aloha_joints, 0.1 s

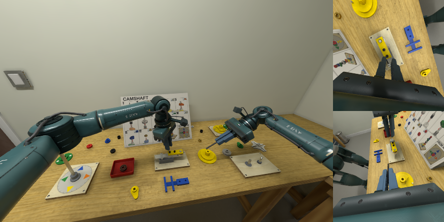R joints 64 54 -58 74 -53 88 -80, 500 -243 964, -12 81 -58, 99 14 -1, 4. L joints 88 13 -86 78 -88 85 -56, 503 -16 937, 0 -16 -99, -86 50 -8, 15. Torso joints 358. Base. Camera 121 -1 1315, 89 -1 -46, -1 -100 0
[1.543, 0.230, -1.500, 1.358, -1.540, 1.480, -0.972, 0.13, 1.123, 0.944, -1.009, 1.296, -0.923, 1.537, -1.405, 0.04, 0.358, 0.000, 0.000, 0.000]

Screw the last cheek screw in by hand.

[1.517, 0.328, -1.460, 1.459, -1.528, 1.419, -0.886, 0.27, 1.123, 0.944, -1.009, 1.297, -0.923, 1.537, -1.405, 0.00, 0.358, 0.000, 0.000, 0.000]
